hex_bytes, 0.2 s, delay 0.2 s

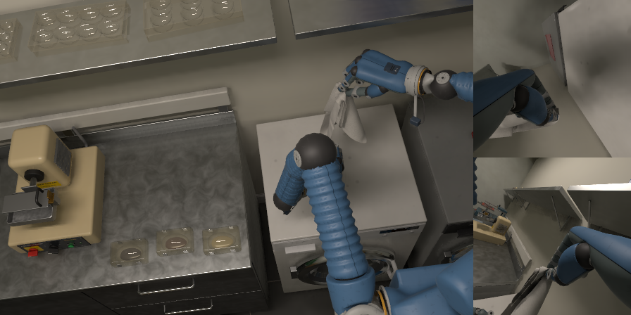R 163 1311 962, -48 82 31, -69 -57 44, 0, tips 26 59 199, 31 84 201, 11 72 101, -19 69 90. L 93 1668 944, 3 34 94, -100 0 4, 0, tips 26 -62 199, 30 -87 201, 11 -70 120, -18 -65 106. Camera 1847, -13 86 49, 99 14 0

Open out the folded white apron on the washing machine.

7D576584682E7EE815FFF80080080080080080080080080080080080078882E7BF7BB8B37C4FFF8007EF7FB8008008008008027E38007FF7E9
